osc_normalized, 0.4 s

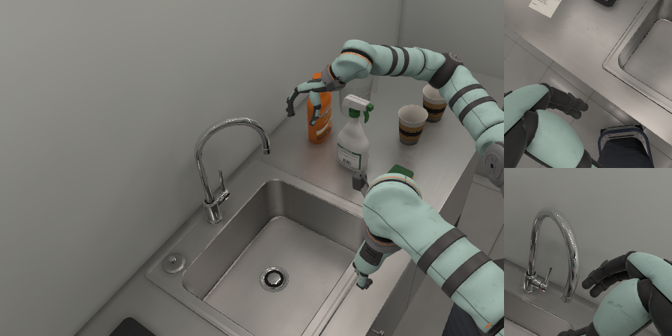R 447 -496 356, 32 28 -91, 67 -74 1, 52, tips 13 7 104, 18 71 105, 3 71 105. L 406 -30 418, -47 -42 -78, -66 -42 63, 81, tips 13 10 103, 18 -89 104, 3 -89 105. Camera 608 415 1156, -1 -69 -72, -98 14 -12

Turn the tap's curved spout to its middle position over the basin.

[0.318, -0.300, -0.110, 0.193, -0.095, -0.401, -0.29, 0.000, 0.000, 0.000, 0.000, 0.000, 0.000, 0.000, 0.000, 0.000, 0.002, 0.002, -0.005, -0.139, 0.313, 0.279, -1.00, 0.000, 0.000, 0.000, 0.000, 0.000, 0.000, 0.000, 0.000, 0.000]
